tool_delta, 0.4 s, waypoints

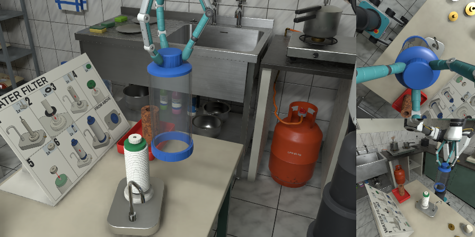R -12 192 575, 0 100 0, -99 0 17, 40, tips 0 -23 198, 25 15 199, -23 14 199. Camera 618, 0 49 87, 100 0 0

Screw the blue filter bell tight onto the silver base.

R454588488500499444485t500531489i457475480m541475480
